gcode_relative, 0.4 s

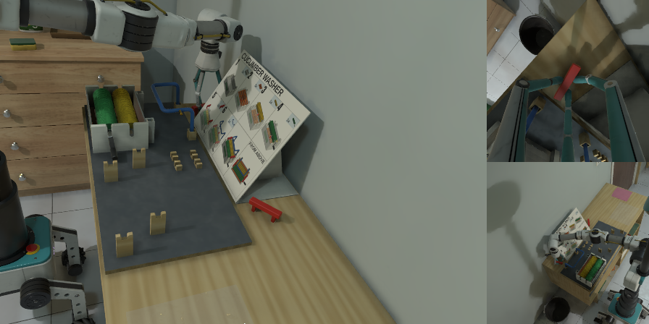R 694 50 32, 0 0 -100, 25 -97 0, 24, tips 0 -18 200, 16 10 200, -16 10 200. Base. Camera 245 -1051 635, 42 71 -57, 90 -41 16

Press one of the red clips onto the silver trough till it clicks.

G91 G1 X0.0 Y0.0 Z0.0 A0.0 B0.0 C0.0 S0.0
M100 (thumb) 0.0 8.9 -5.9
M100 (index) -12.5 -8.0 -7.2
M100 (middle) 11.6 -7.7 -7.2
